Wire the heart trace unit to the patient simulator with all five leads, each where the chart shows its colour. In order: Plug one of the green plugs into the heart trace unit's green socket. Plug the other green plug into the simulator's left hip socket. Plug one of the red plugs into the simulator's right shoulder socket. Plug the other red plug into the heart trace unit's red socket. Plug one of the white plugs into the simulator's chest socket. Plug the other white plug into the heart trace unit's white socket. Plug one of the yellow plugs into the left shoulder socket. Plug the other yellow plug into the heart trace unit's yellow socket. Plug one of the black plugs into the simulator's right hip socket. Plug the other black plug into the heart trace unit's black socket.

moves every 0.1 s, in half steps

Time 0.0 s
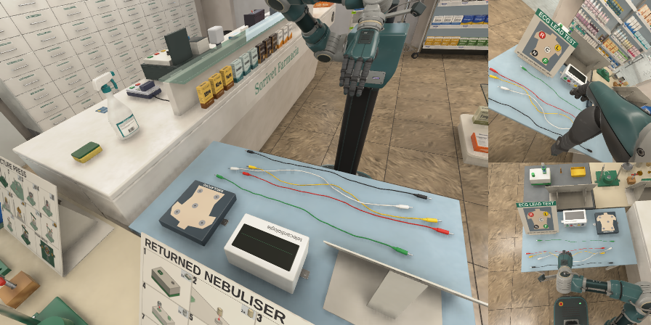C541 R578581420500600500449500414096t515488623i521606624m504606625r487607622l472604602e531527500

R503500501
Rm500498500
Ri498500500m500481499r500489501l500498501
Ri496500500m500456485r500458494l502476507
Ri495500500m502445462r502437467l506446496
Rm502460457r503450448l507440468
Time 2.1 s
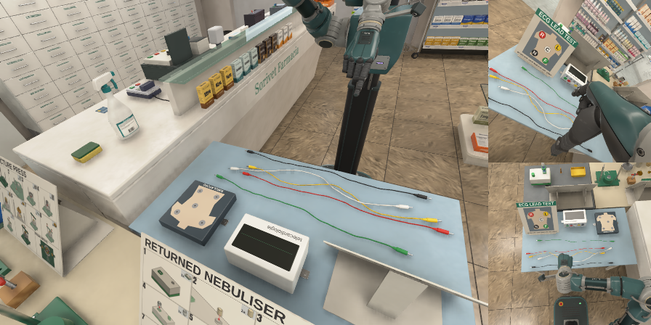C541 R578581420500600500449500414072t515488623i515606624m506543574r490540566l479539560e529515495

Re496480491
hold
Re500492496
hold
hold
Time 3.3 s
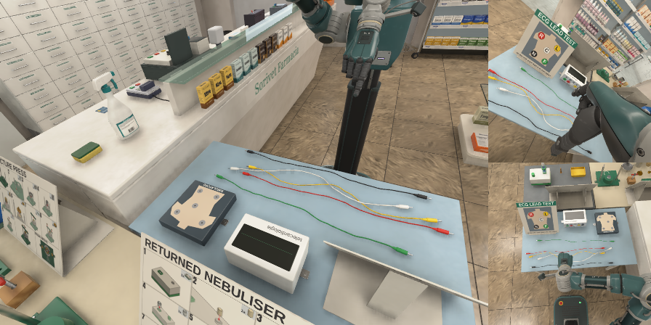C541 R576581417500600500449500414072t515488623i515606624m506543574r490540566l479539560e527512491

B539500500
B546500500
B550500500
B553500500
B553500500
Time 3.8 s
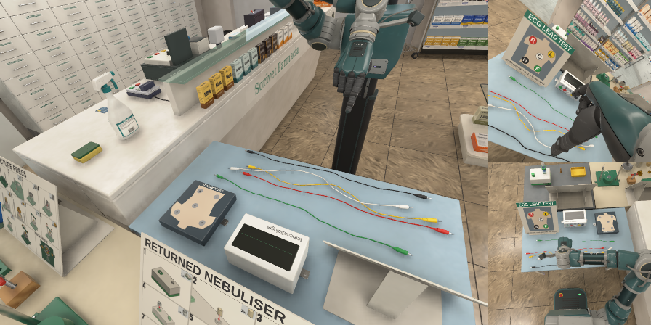C541 R564581396500600500449500414072t515488623i515606624m506543574r490540566l479539560e515512471

B552500500
B549500500
B543500500
B536500500
B527500500
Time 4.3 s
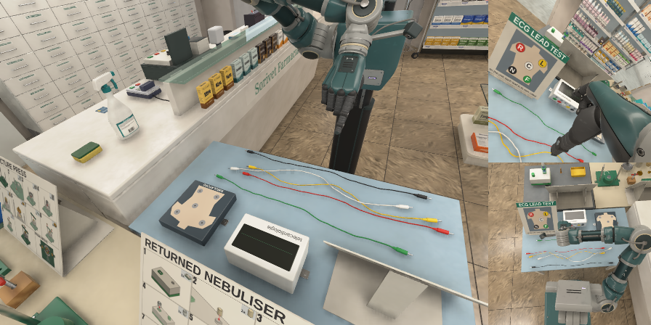C541 R552581376500600500449500414072t515488623i515606624m506543574r490540566l479539560e503512451

B518500500
B508500500
hold
hold
hold
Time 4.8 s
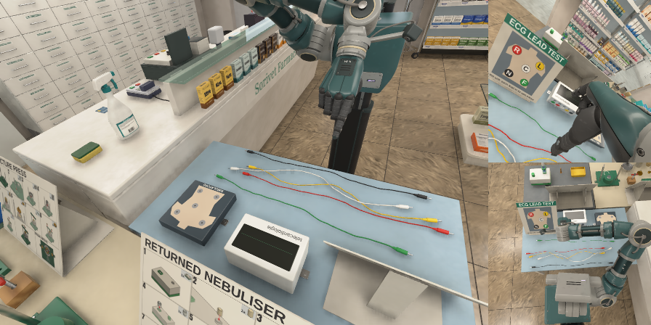C541 R550581373500600500449500414072t515488623i515606624m506543574r490540566l479539560e501512447

hold
hold
hold
hold
hold
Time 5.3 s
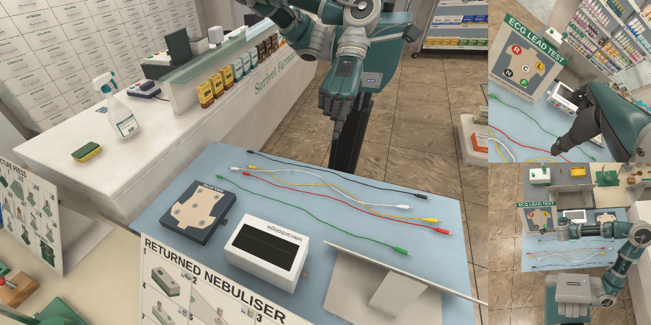C541 R550581372500600500449500414072t515488623i515606624m506543574r490540566l479539560e501512447

R509512496499500498500t500505501i500496501
R517528486497500495500t500508502i500492502m500500499r500500499l500500499
R532550475495500492500t500501500i500499500m500501500r500500499l501500500
R541562467492502488500t500503500i500497500r499500500
R543572463491502487500t500505500i500494500m500500501r500500501
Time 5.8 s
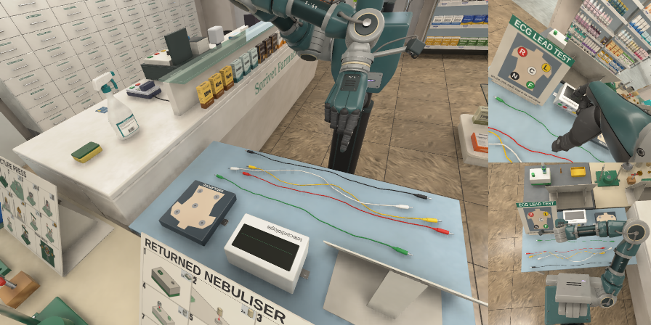C541 R555590368506600497449500414065t515493624i515601625m506544574r490540566l479539559e502516439

R540574462490502485500t500509500i500490500e512540445
R541574464490502485500t500512500i500489500
R541574464490502485500t500512500
R542574466490502485500t500506500i500493500
R539572465490500488500t500506500i500492500e514558451
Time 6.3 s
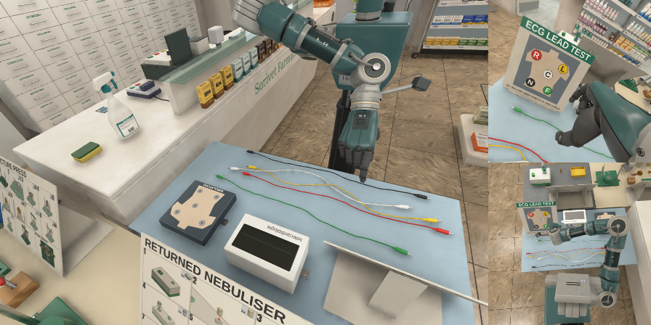C541 R565609358518598489447500415042t515508624i516586625m506544575r490540567l479539560e505528425

R541570464490500488500t500509500
R542570466491502487500t500511500i500493500
R544572465490502485500t500510500e518572458
R542574466489502486500t500509500i500493500e516584461
R543574467489502486500t500507500i500490500e509600466
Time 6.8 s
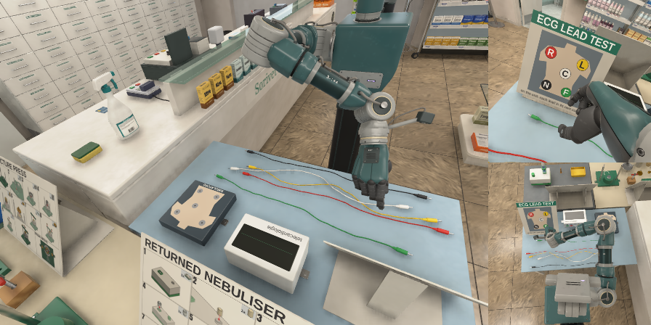C541 R576627348530594481447500415023t515521624i516576625m506544575r490540567l479539560e510545414

R542574469491502487500t501508498i501489498m500500498r500500498l500500499e503616475
R541574467491502487500t500499500i499500500m500500499r500500499l499500500
R539574465490502485500t499500501i499499501m500500501
R541572464489502486500t501512498i501488498m500500499r500500499l500500499e519606493
R541574467490502488500t500501500i500499500m500500501r500500501l501500500
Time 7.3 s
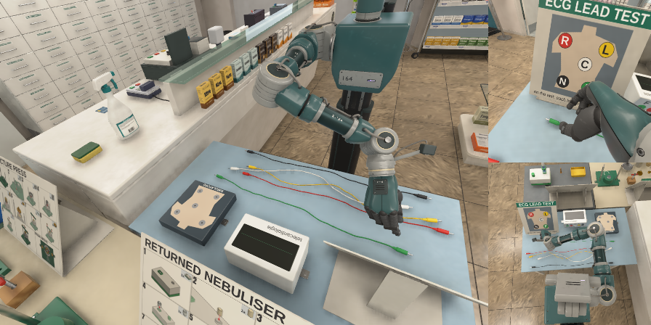C541 R586646339541587473445500416011t515528624i516566625m506543574r490540565l478539559e513572409

R532562475492502488500t500498500i500502500
R521542482495500492500i499506501m500500501
R511520491
hold
hold
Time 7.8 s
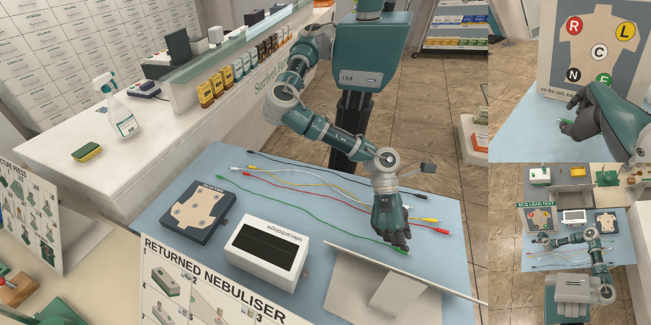C541 R591655334545584470445500416014t515526624i515567625m506543574r490540566l479539559e517584408

hold
hold
hold
R501498502
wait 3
R503502501t500502500i500499500
R503504501t500507499i500495499m500500498r500500498l500500499
R503508501t500502500i500499500m500500499r499500500l500499500
R501510502t500498500m500500501l500500501
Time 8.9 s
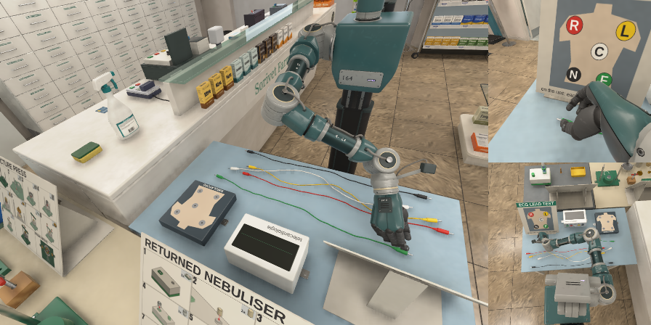C541 R591656334545584470445500416008t515531624i516564625m506543573r490540565l479539559e517585409

R499512503m500500501r500500501l500500501
R499512503
R499512503i499501500
R501512502
R501512502
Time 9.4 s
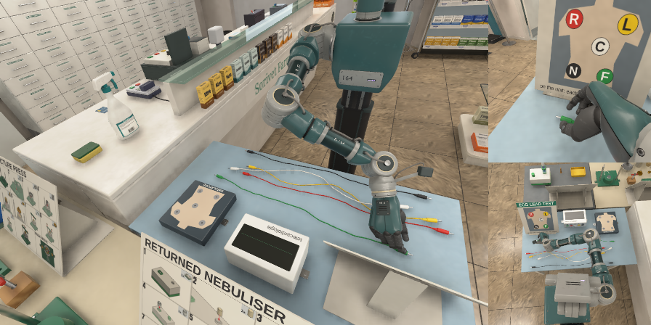C541 R591659334545584470445500416013t515527624i515567625m506543574r490540566l479539560e517587409

R501512502
R501510502t500503500i500498500l500500499
R500510500t500499500i500501500
R500512500t500504499i500497499
R501512502t500499500i500500501e500520504
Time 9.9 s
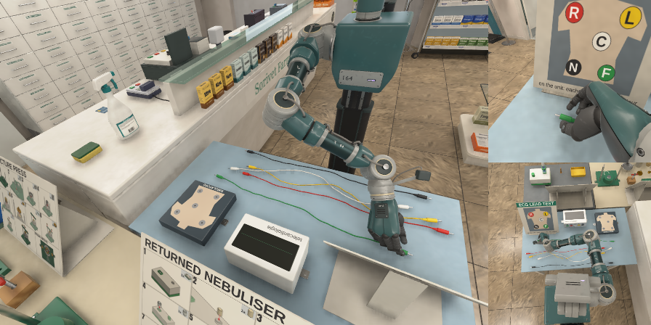C541 R591662334545584470445500416012t515528624i515566625m506543574r490540566l478539559e518589410

R501510502i500500501l501500500
R500508500e498524508
R502506499
R501506502500502500500
hold
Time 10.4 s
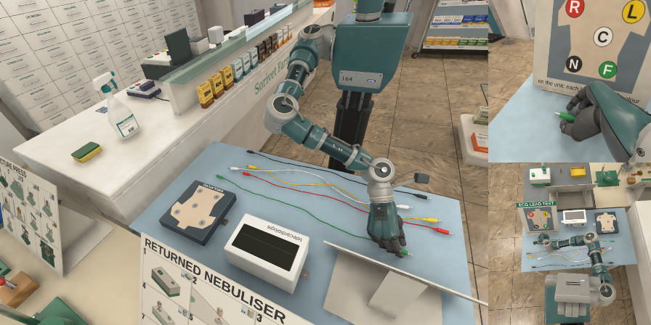C541 R591664334545584470445500417012t515527624i515566626m506543574r490540566l479539559e518594411

R501502502
hold
R503504501
hold
R501504502
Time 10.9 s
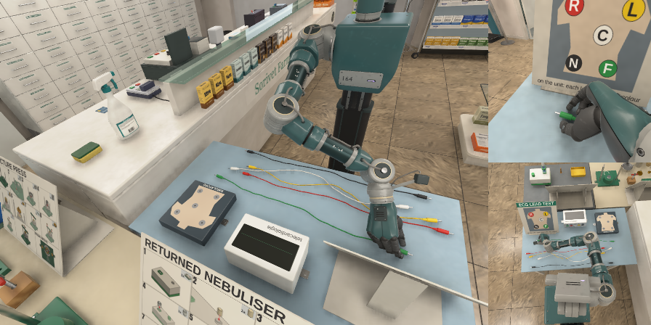C541 R591665334545584470444500417012t515527624i515566626m506543574r490540566l479539559e518594411

R501502502
R501502502
hold
R502504503
hold
R501500502
Rt499500501i499500499
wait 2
R503500501
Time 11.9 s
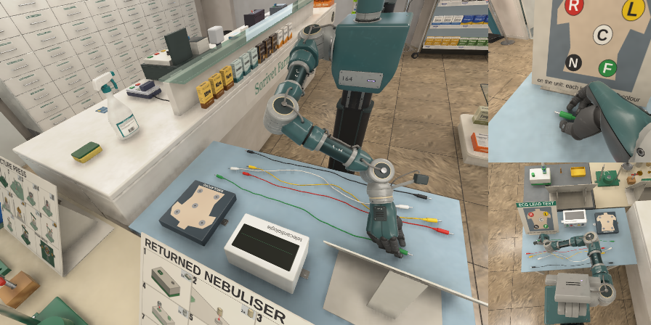C541 R591665334545584470445500417012t515528625i515566625m506543574r490540566l479539559e518594411

Rt499499500
Rt499504500i500498501
Rt500506500i501497501
Ri501496500
Rt500506500i501493500
Rt499506500i500494500
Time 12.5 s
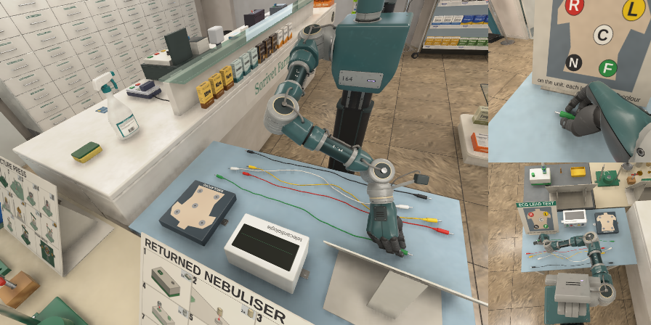C541 R591665334545584470445500417003t516534625i516561626m506543574r490540566l479539559e518594411

Rt499506500i500494500
Rt499505499i500495499
Rt501517493i503483493m500500499r500501498l500500499
Rt503531484i506470484m500500497r500500497l500500498
Rt503532484i506470484r500500497l501500497
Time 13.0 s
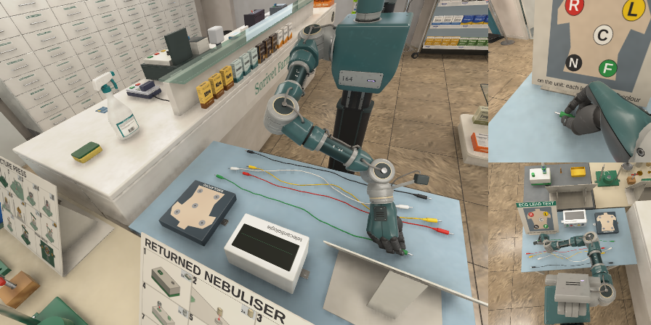C541 R591665334545584470444500417000t516538624i516556625m506544572r490540564l479539558e518594411

R502500503t502523490i504479490m500500497r500500497
Rm500500497r500500497l501501497
Rt501518493i503483493m500500497r500500497
Rt500512496i502488496m500500497r500500497l500500498
Rt499506498i501494498m500500497r500501499l499501499
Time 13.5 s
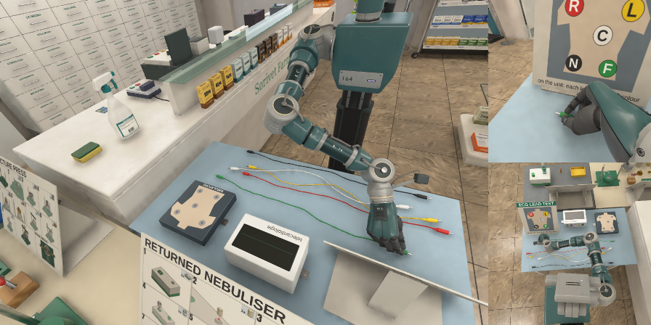C541 R591665334545584470444500417000t516538624i516557625m506544568r490540560l479540554e518594411

Rt499506498m500500499l500500501
Rm500500502r499501502l500500502
Rt500506498
Rt500503499i501497499m500500501r500500501l500501500
Rt500501500i500501500m500500498r501500499l500500499
Rt500499500
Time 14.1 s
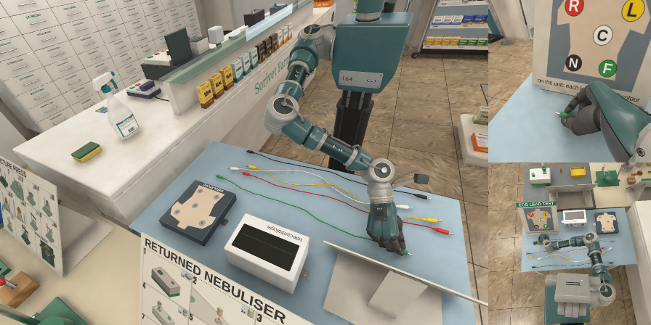C541 R591665334545584470444500417000t516537625i516558625m506544568r491541561l479540555e518594411

Rt500498500i500501500l500500499
Rt500498500i500502500r500500499
Rt499497500i499503500
R503500501t499490500i499510500m500500502r499500502l500500502
Rt499489500i499510500m500501503r499500503l500499504
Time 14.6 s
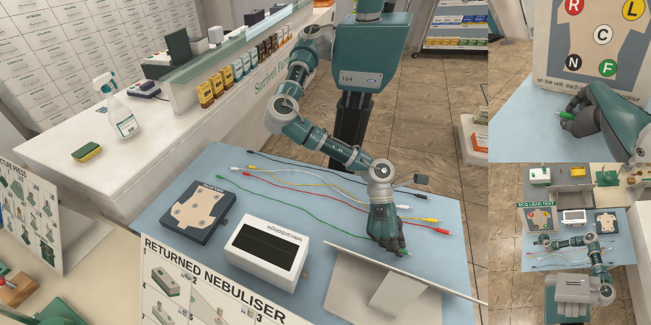C541 R591665334545584470444500417009t516530624i515565625m507544568r490541561l478540555e518595411

Rt499489500i500507500m500501504r499500503
Rt499492500i500502500r500500502l501499503
Rm500500502r500500502
Rm500500502r500500502
R501492502l500500501
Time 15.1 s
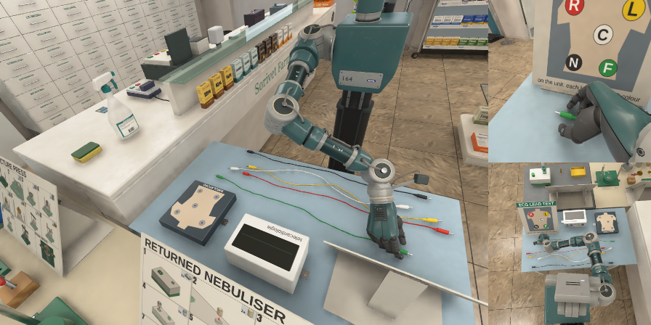C541 R591665334545584470444500417021t515521624i516570625m507544572r490541565l479539559e518595411

R501480502t499500500m500500502r500500501
R500470500t500502500
R500468500t500503500m500499501
R500474500t500503500
R501486502
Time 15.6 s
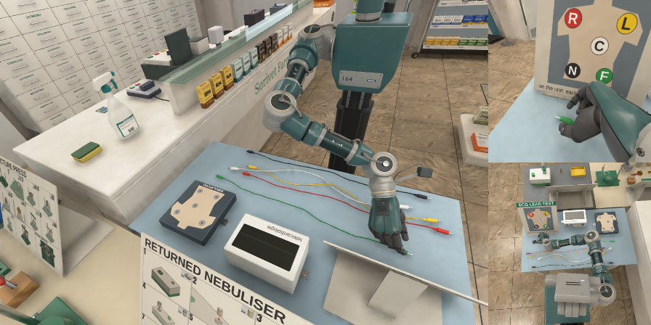C541 R590659334545584470444500417018t515524624i516569625m507544574r490541566l479539560e516591411

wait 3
Rt500499500i499502500
Rt500490502i499512502
Rt500478501i499524501
Rt500470499i500527499
Rt500474497i501523496
